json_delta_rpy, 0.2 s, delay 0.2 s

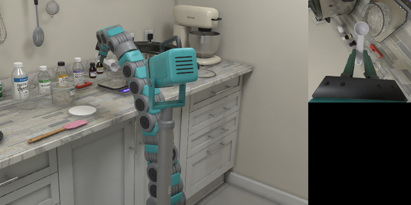R 621 -185 1060, 64 -45 -63, -25 65 -72, 22. Camera -828 1163 1528, 60 -73 -33, -77 -64 2

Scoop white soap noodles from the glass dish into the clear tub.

{"arm": {"position": {"x": -0.3, "y": 0.3, "z": 0.2}, "grip": 0.00}}
